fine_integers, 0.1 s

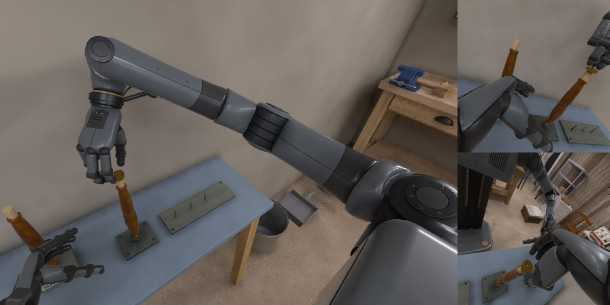R 582 27 303, 0 0 -100, -63 78 1, 38, tips 16 20 123, 26 74 124, 6 74 125, -13 40 67. L 532 151 161, 11 -86 -51, -99 -13 0, 96, tips 17 13 122, 29 -106 123, 6 -107 125, -18 -107 121. Base. Camera 156 132 676, 51 -59 -63, -70 -71 9
58174,2684,30277,10509,-29592,-89,3780,1647,1955,12325,2599,7378,12429,560,7393,12468,-1312,4038,6652,53222,15056,16125,17081,-14980,9757,9600,1689,1266,12195,2906,-10598,12349,560,-10690,12459,-1799,-10701,12100,0,0,0

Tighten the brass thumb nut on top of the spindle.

58237,2692,30236,10452,-29610,-28,3799,1659,1982,12333,2604,7381,12427,560,7397,12465,-1325,4018,6625,53233,15059,16113,17081,-14978,9757,9600,1684,1264,12196,2906,-10598,12349,560,-10690,12459,-1799,-10703,12099,7,0,-5
